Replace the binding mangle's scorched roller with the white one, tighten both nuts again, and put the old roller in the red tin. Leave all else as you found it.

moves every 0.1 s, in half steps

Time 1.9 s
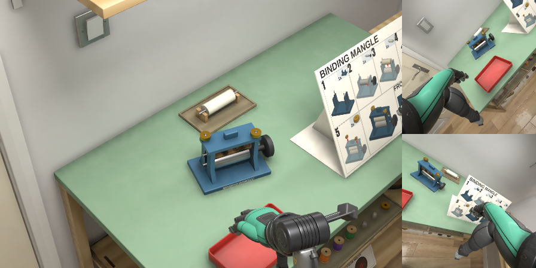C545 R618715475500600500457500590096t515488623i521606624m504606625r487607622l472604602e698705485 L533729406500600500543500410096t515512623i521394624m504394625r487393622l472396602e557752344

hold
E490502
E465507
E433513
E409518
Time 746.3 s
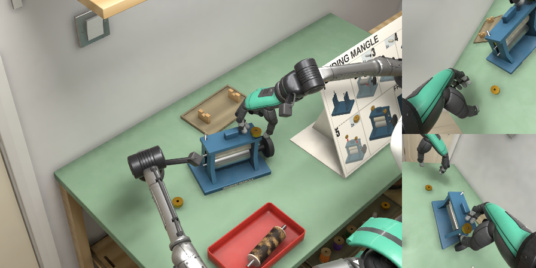C545 R536752510500600500409500541041t515519625i524575625m506575625r490541564l479539558e635723534 L474767476500600500515500401056t515489624i521418626m504418625r487417621l472415609e512730377

R502482499t500494500i500506500m500506500r500499501l500500501
R501480502t500499500i500501500m500501500r500499501
R500482500t500493500i500506500m500507500
R500486500t500499500i500501500m500501500
R500490500t500494500i500506500m500506500
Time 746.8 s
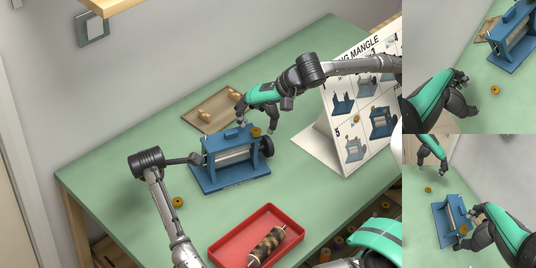C545 R536748510500600500409500541054t515512625i524581625m506582625r490540566l479538559e634721533 L474767476500600500515500401056t515489624i521418626m504418625r487417621l472415609e512730377

R500494500t500490500i500510500m500510500
Rt500487500i500512500m500512500
hold
hold
hold
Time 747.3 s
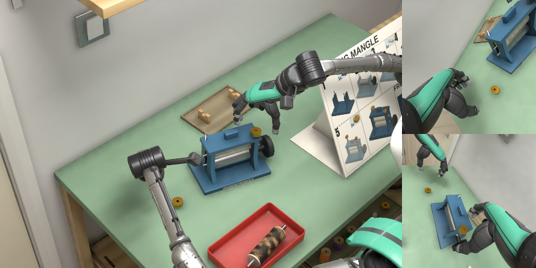C545 R536747510500600500409500541080t515499625i524594625m506594625r490540566l479538559e634721533 L474767476500600500515500401056t515489624i521418626m504418625r487417621l472415609e512730377

hold
Rt500499500i499502500m500496499
Rt500496500i496506500m499480493
Rt500492499i493509499m499458475
Rt500491498i493509498m500459460
Rt500493499i497505499m499474463
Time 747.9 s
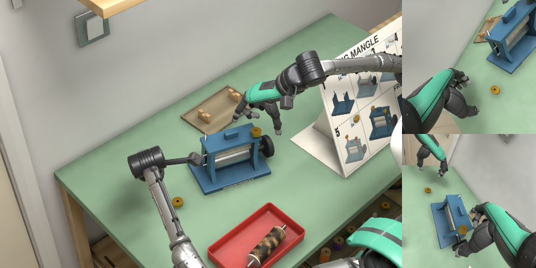C545 R536747510500600500409500541071t515490623i517604624m505548592r490540566l479538559e634721533 L474767476500600500515500401056t515489624i521418626m504418625r487417621l472415609e512730377

Ri497503499m501491475
hold
Rm501499495
Rt500504502i500498501
Rt500510501i500493501m500500499
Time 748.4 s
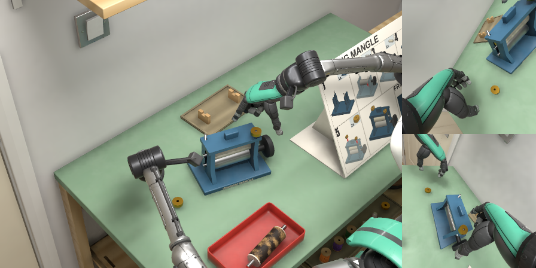C545 R536747510500600500409500541068t515490624i515603624m506543575r490540566l479538559e634721533 L474767476500600500515500401056t515489624i521418626m504418625r487417621l472415609e512730377

Rt500513501i500488501
Rt500512500i500488500
Rt500505501i500495501m500500499l500501500
Rt500501500i500499500m500499500
Rt500504500i500496500m500499500
R501500502t500510500i500490500m500500498r500501498l500500499
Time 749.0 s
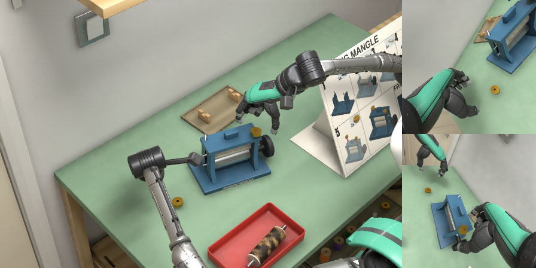C545 R536747510500600500409500541048t515503625i515590626m506543574r490540566l479539559e634721533 L474767476500600500515500401056t515489624i521418626m504418625r487417621l472415609e512730377

R501502502t500502500i500499500m500501500r500501500l500500501
R501506502t500504500i500496500r500500501l500500501
R500508500t500507500i500493500
R500508500t500510500i500489500
R500510500t500510500i500489500
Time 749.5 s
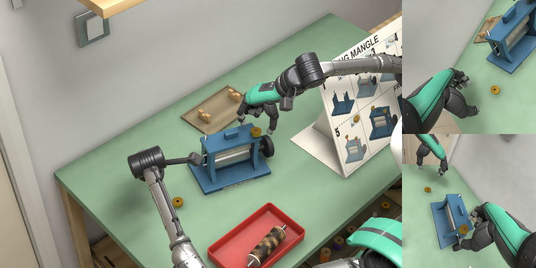C545 R536749510500600500409500541032t515514625i515579626m506544574r490540566l479539560e634722533 L474767476500600500515500401056t515489624i521418626m504418625r487417621l472415609e512730377

R500512500t500508500i500494500
R500512500t500502500i500496500
R501510502t500503500
R501510502t500504499i500493499m500500499r500500499l500500499
R503508501t500502500i500499500m500499500r500500499l501500500
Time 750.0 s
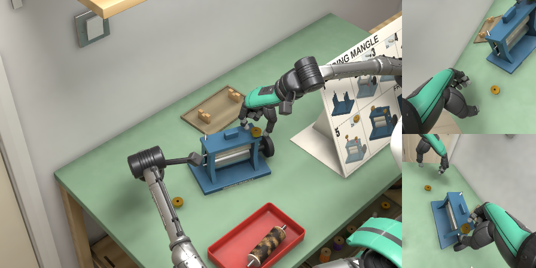C545 R536752510500600500409500541020t515522625i515571626m506544574r490540566l479539560e635723534 L474767476500600500515500401056t515489624i521418626m504418625r487417621l472415609e512730377

R502506499r499500500
Rt500499500m500500501r500500501
hold
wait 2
R499500498
hold
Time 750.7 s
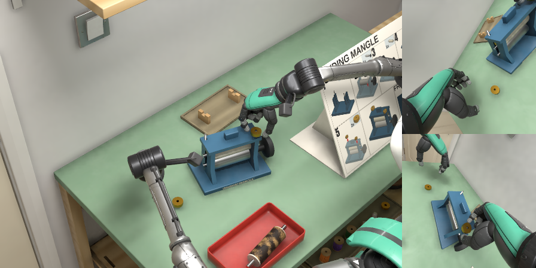C545 R536753510500600500409500541020t515522624i515571626m506544575r490540566l479539560e635724534 L474767476500600500515500401056t515489624i521418626m504418625r487417621l472415609e512730377

R499502498
hold
R500500500
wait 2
Rt500503500i500496500
Rt500505500i500494500
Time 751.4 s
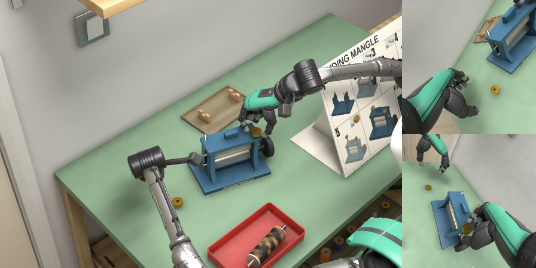C545 R535753510500600500409500541019t515523624i515570626m506544575r490540567l479539560e635724534 L474767476500600500515500401056t515489624i521418626m504418625r487417621l472415609e512730377

Rt500505500i500494500
Rt500505500i500493500
Rt500499500i500493500
Rt500504499i500495498m500500499r500500499l500500499
Rt500508498i501491497m500500497r500500497l500500497
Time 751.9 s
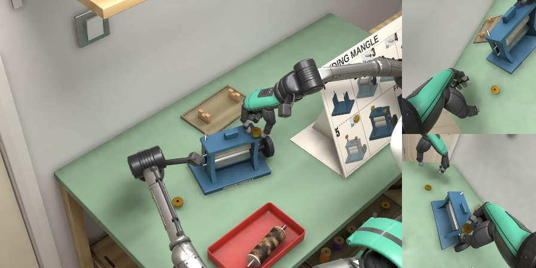C545 R535753510500600500409500541013t515526625i515564626m506544574r490540566l479539560e635724534 L474767476500600500515500401056t515489624i521418626m504418625r487417621l472415609e512730377

Rt501510498
Rt501510498i502491498m500500497r500500497l500500497
Rm500500497r500500497l501500498
Rt500509498i501490497m500500497r500500497l501500498
Ri501490497m500500497r500500497l500501498
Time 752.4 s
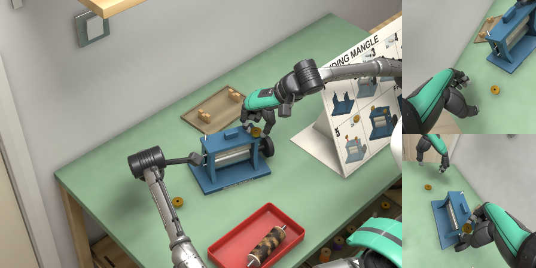C545 R535753510500600500409500541012t515527624i516564626m507544570r490540562l479539556e635724534 L474767476500600500515500401056t515489624i521418626m504418625r487417621l472415609e512730377

hold
Rm500500497r500501497l500500498
Rm500500497l500501498
hold
Rm500500497r499501498l500501498
hold
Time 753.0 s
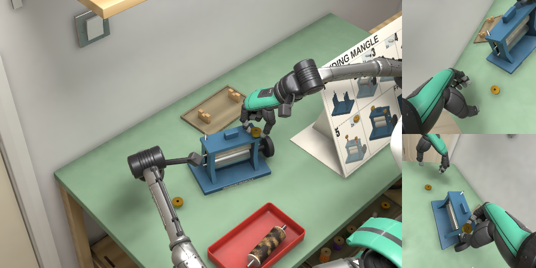C545 R535753510500600500409500541012t515527624i515564626m507544564r490541557l479541552e635724534 L474767476500600500515500401056t515489624i521418626m504418625r487417621l472415609e512730377

hold
Rm500501499r500502499
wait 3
Rt501504499i501496499m500500501r500499501l500500501
Rt500496500i500504500m500500502r500499502l500499502
Rt498495500i501504500m500499503r500499502
Rt493497500i507502500m500499503r500500502l501499502
Rt487502500i512498500r500500502
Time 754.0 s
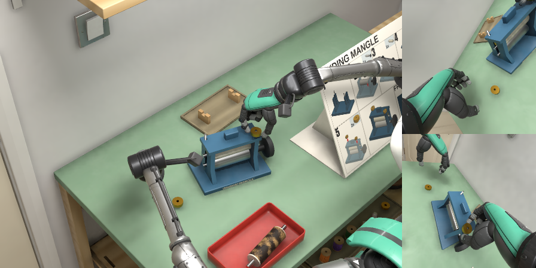C545 R535753510500600500409500541018t513523624i518568626m507544566r490542558l478540553e635724534 L474767476500600500515500401056t515489624i521418626m504418625r487417621l472415609e512730377

Rt485507500i514494500m500500502r500500502l501500502
Rt490508500i510493500
Rt498509500i502492499r500500501
Rt505510499i496490498m500500501
Rt508510499i493489497r500500501l500500501
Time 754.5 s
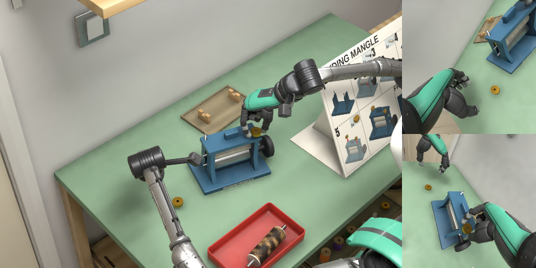C545 R535753510500600500409500541003t500533625i530558625m507544568r490542560l479540555e635724534 L474767476500600500515500401056t515489624i521418626m504418625r487417621l472415609e512730377

Rt509506500i495493498m500500501
hold
Rt510505499i495494497
Rt511505498i494494497m500500501
Rt512506498i493494497
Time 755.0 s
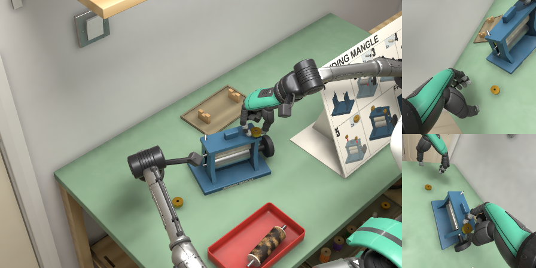C545 R535753510500600500409500540007t505530624i525560626m507544569r490542561l479540556e635724534 L474767476500600500515500401056t515489624i521418626m504418625r487417621l472415609e512730377

Rt512507498i493493497
Rt511508498i493493497
Rt511510498i495491498
hold
Rt505499500i498501500
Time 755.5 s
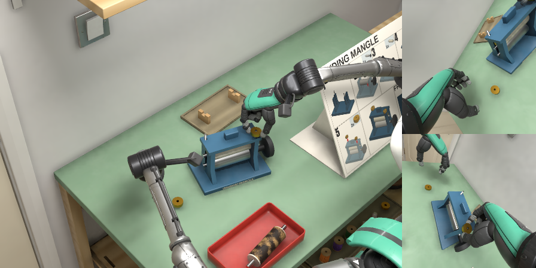C545 R535753510500600500409500540012t515527625i516564626m507544569r490542561l479540556e635724534 L474767476500600500515500401056t515489624i521418626m504418625r487417621l472415609e512730377

Rt502496500i498504500r500500501
Rt501495499i499504499
Rt495497499i503503499
Rt488501500i510500500
Rt484506500i515495500
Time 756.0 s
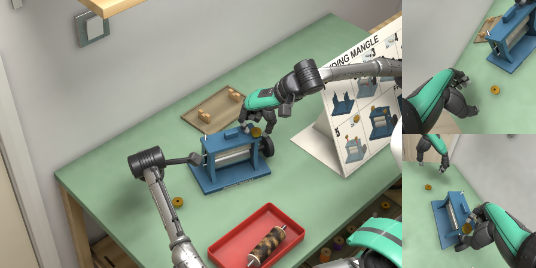C545 R535753510500600500409500541017t508523625i522568626m507544569r490542562l479540556e635724534 L474767476500600500515500401056t515489624i521418626m504418625r487417621l472415609e512730377

Rt486508500i514492500
Rt494509500i506492500
Rt503509500i498491499
Rt508511499i493489497
Rt509507500i494492498
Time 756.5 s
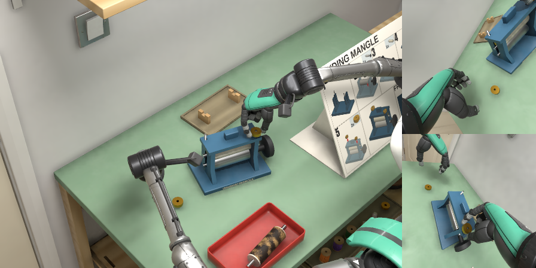C545 R535753510500600500409500541003t501533625i529558626m507544569r490542562l479540556e635724534 L474767476500600500515500401056t515489624i521418626m504418625r487417621l472415609e512730377

hold
Rt509505499i495494497
Rt510505499i494494497
Rt511505498i493494497
Rt512506498i493494497
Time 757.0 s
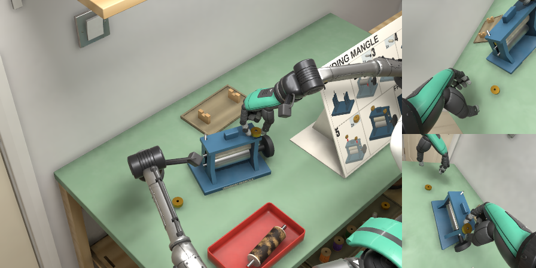C545 R535753510500600500409500540008t504530625i524561626m507544569r490542562l479540556e635724534 L474767476500600500515500401056t515489624i521418626m504418625r487417621l472415609e512730377

Rt512508498i494493497
Rt512509498i495492497
hold
Rt505500499i497500500
Rt503497499i499503500
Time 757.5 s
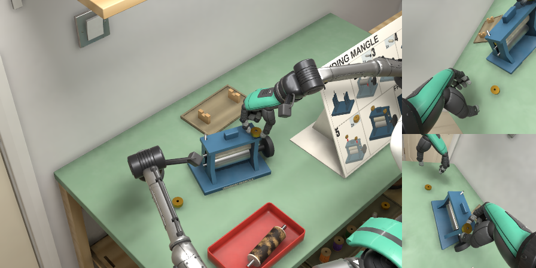C545 R535753510500600500409500540013t516526625i515565626m507544569r490542562l479540556e635724534 L474767476500600500515500401056t515489624i521418626m504418625r487417621l472415609e512730377

Rt502496500i499504500
Rt498497500i501503500
Rt491499500i507501500
Rt484503500i513497500
Rt484507500i515493500
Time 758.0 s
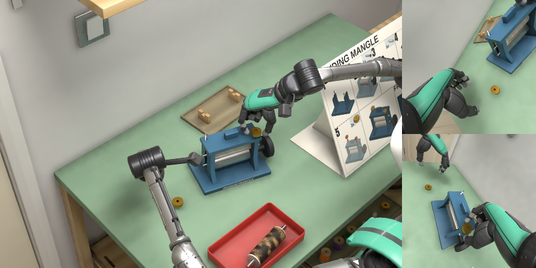C545 R535753510500600500409500541016t505524625i526566626m507544569r490542562l479540556e635724534 L474767476500600500515500401056t515489624i521418626m504418625r487417621l472415609e512730377

Rt490508500i509492500
Rt499509500i501491499
Rt506511500i495490498
Rt509510499i494490497
Rt509506500i495493498
